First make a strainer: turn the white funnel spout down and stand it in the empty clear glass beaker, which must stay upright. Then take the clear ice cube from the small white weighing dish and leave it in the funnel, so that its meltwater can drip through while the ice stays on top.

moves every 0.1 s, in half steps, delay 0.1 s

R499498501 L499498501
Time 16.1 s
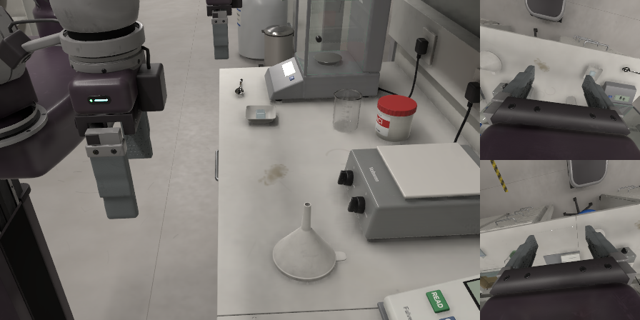C533 R469568344500600500496500600094e427465374 L487581481500600500496500600094e441471478

R503504506500500497500
R509512511495498493500
R521524525492496488500
R536538541490494478500 L497500500
R544550553489492471500
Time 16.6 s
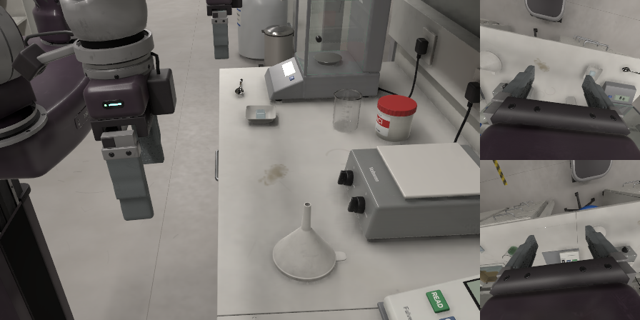C533 R474574349509599495494505600094e428465375 L487581481500600500496500600094e441471478

R548556560490492466500e523518507 Le500498500
R541548553496492469500
R530532538499494477500
R523522529499498483500
R521520527499498483500
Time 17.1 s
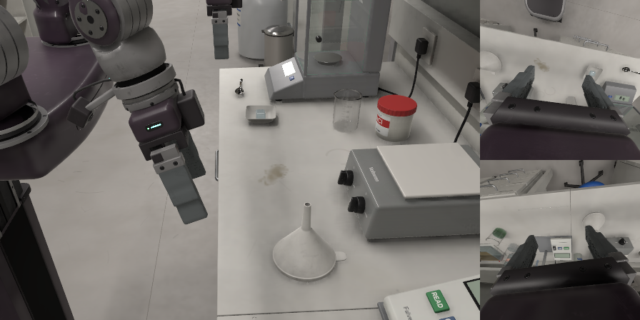C533 R484585360530595491490513599094e435469375 L487581481500600500496500600094e441471478

R520518526499496483500
R527528538502496480500
R542544555506496470500
R554554563507494463500
R557556565511494461500
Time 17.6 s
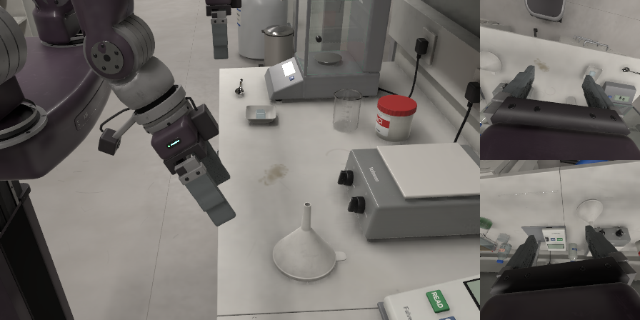C533 R493595370549587493491514599094e444476377 L487581481500600500496500600094e441471478

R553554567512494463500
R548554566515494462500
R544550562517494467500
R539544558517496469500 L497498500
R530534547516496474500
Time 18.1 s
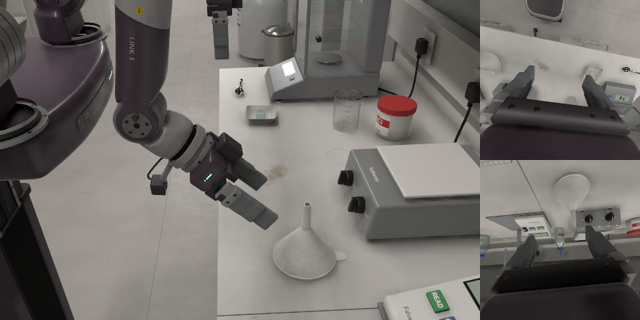C533 R509611388576565505490504599094e469504386 L487581481500600500496500600094e441471478

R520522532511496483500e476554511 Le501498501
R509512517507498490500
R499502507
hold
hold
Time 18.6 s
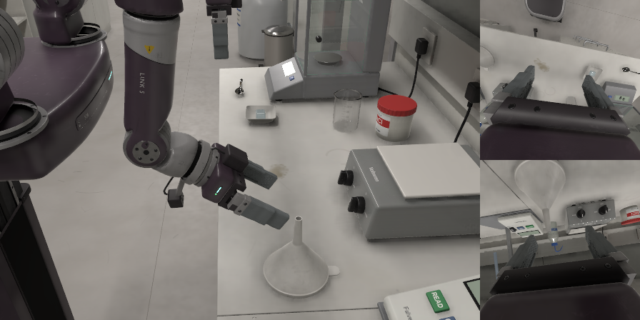C533 R511614393581557509489500599094e466512388 L487581481500600500496500600094e441471478

hold
hold
R493506480500502500500
R490514458500506500480
R496526445500508500500
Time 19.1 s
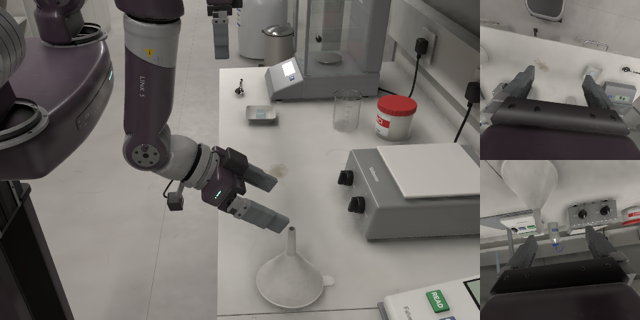C533 R511615390581558508490500599094e467513387 L487581482500600500496500600094e441471478

R509536446500508500460
R528540466500506500471
R545536489
R538526502
R520514505
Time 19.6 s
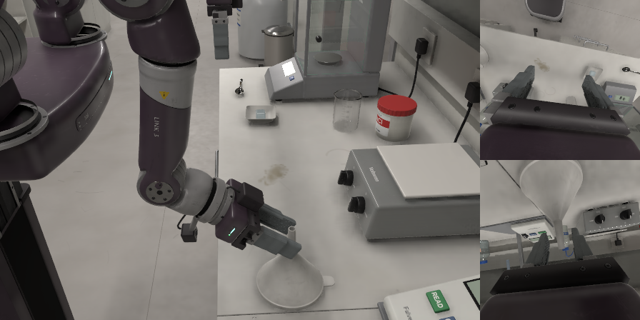C533 R519626381582558505494500600045e472523379 L487581481500600500496500600094e441471478

R507504501
R500500500
hold
R497498500500500500469
hold
hold
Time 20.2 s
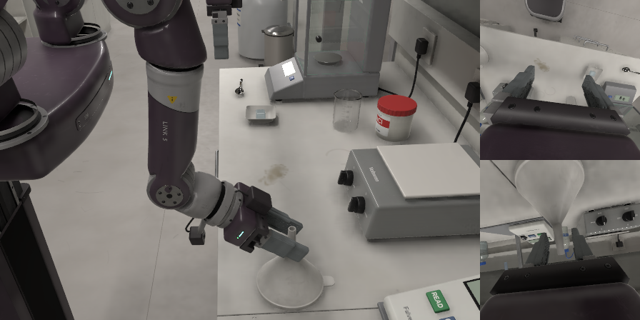C533 R520626381582558505494500600045e472524379 L487581481500600500496500600094e441471478

hold
hold
hold
hold
hold
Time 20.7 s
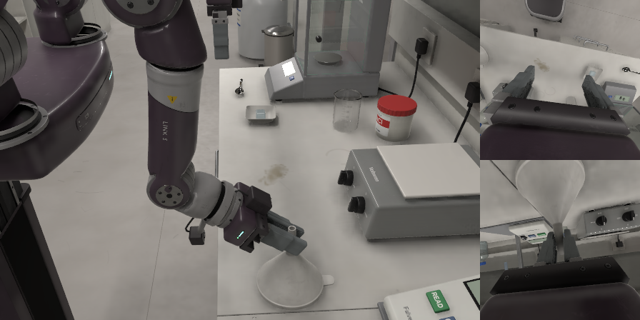C533 R520626381582558505494500600018e472524379 L487581481500600500496500600094e441471478

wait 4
R497496500
hold
hold
hold
R497488500 L500498497497496500495
R497478503501500499500 L501498493496492502483
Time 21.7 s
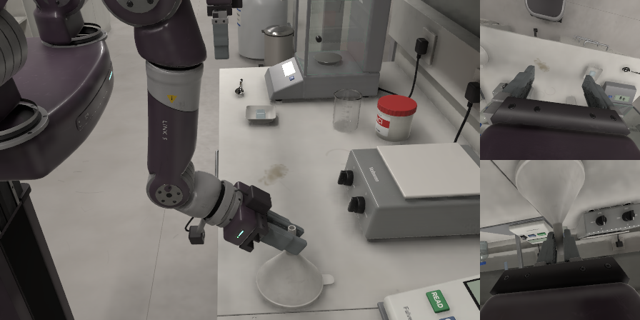C533 R520626381582558505494500600018e472524379 L487581481500600500496500600094e441471478

R500470506508502497500 L502498489493484502500
R502466513517504496500 L504498484492476503484
R505470518524506495500 L506498481489472503500
R505480524531508493500 L509500478489470503491
R505484524535508491500 L509498478489470503500
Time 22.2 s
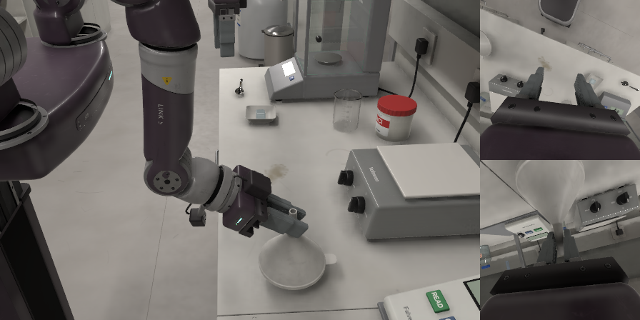C533 R521619385584554509498486599018e471518379 L489580477498600492476507597052e443471479

R505486527536508493500 L509498478486470503500
R505488527537506495500 L509498478486468503500
R504488528537506495500 L509498478486468503500
R504488525537504495500 L509496478486470503500
R504488525537504495500 L509496478486470503503
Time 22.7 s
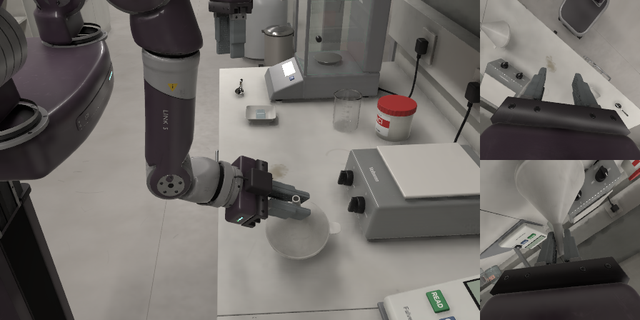C533 R523616392587544520504453588018e471521380 L492580471498598479449517584052e446473479

R504488525538504497500 L509498478487468505500
R504488525538502500500 L509498478489468503495
R504490525538502500500 L512498478487470502500
R504490525537502501500 L512496478486470503500
R504490525537500501500 L510498480486470503500
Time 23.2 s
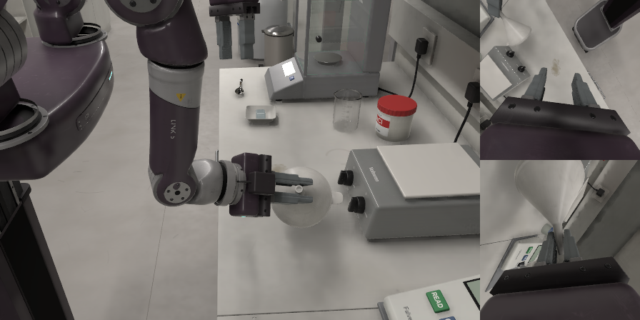C533 R524613399589534531506425566018e472524381 L495580465502595468426523563050e448474480

R505488524537500501500 L510498480486468503500
R503490524537498504500 L510496480487468502500
R503490524537498504500 L510496480487470502500
R503490524537498504500 L510496480487470505500
R503490524537496507500 L510496480487470505500
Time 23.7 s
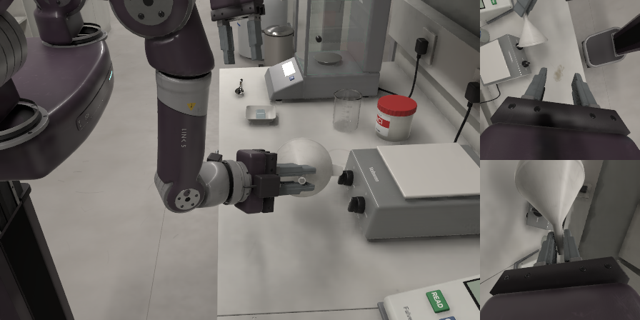C533 R526611406588523542508406533018e474529381 L499580459509590458409525533050e449474480

R503492524537496507500 L513496480486468503500
R503492524537496507500 L510496480487468502500
R501492525536494508500 L510496480487470502500
R501492523534494510500 L510496480486470503500
R501492523534494510500 L510498480487468505500
